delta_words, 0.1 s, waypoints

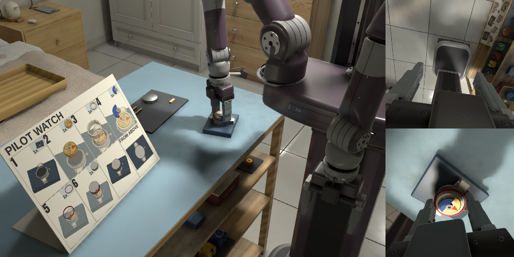R 100 776 1254, 8 100 1, -51 4 86, 57. L 301 687 680, 0 100 0, -83 0 55, 94. Base. Camera 827, 0 56 83, 100 0 0

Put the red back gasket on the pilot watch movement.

R right 2 down 3 away 1 tipnear 2 tipleft 3 close 6 L right 0 B500501500
